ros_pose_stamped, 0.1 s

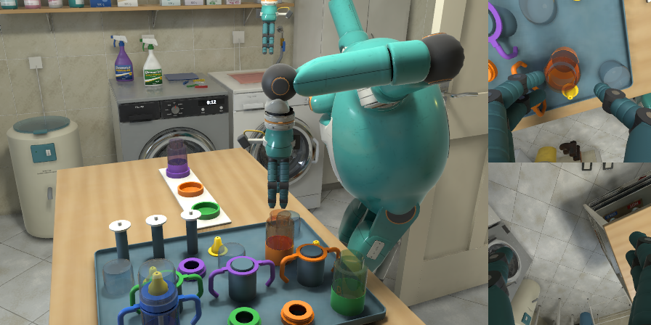R 335 -283 339, 0 0 -100, 0 100 0, 126, tips 0 -75 146, 12 74 147, -12 74 147. L 293 565 156, 0 0 -100, 0 -100 0, 55, tips 0 37 145, 12 -35 147, -12 -35 147. Base. Camera 300 1451 580, 7 -93 -37, -100 -7 0
right_pose: {position: {x: 0.3355, y: -0.2835, z: 0.3387}, orientation: {x: 0.000, y: 1.000, z: 0.001, w: 0.002}}
right_gripper: {position: 0.1261}
right_thumb: {thumb_x: 0.0000, thumb_y: -0.0749, thumb_z: 0.1456}
right_index: {index_x: 0.0115, index_y: 0.0736, index_z: 0.1467}
right_middle: {middle_x: -0.0115, middle_y: 0.0736, middle_z: 0.1467}
left_pose: {position: {x: 0.2930, y: 0.5653, z: 0.1563}, orientation: {x: -1.000, y: 0.000, z: 0.002, w: 0.002}}
left_gripper: {position: 0.0545}
left_thumb: {thumb_x: 0.0000, thumb_y: 0.0366, thumb_z: 0.1455}
left_index: {index_x: 0.0115, index_y: -0.0351, index_z: 0.1465}
left_middle: {middle_x: -0.0115, middle_y: -0.0349, middle_z: 0.1466}
base: {forward: 0.0000, left: 0.0000, turn_left: 0.000}

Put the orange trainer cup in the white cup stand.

right_pose: {position: {x: 0.3358, y: -0.2836, z: 0.3383}, orientation: {x: 0.000, y: 1.000, z: 0.000, w: 0.002}}
left_pose: {position: {x: 0.2880, y: 0.5717, z: 0.1564}, orientation: {x: -1.000, y: 0.000, z: 0.003, w: 0.004}}
left_gripper: {position: 0.0550}
left_thumb: {thumb_x: 0.0000, thumb_y: 0.0370, thumb_z: 0.1455}
left_index: {index_x: 0.0115, index_y: -0.0355, index_z: 0.1466}
left_middle: {middle_x: -0.0115, middle_y: -0.0357, middle_z: 0.1466}
base: {forward: -0.0001, left: 0.0002, turn_left: 0.000}
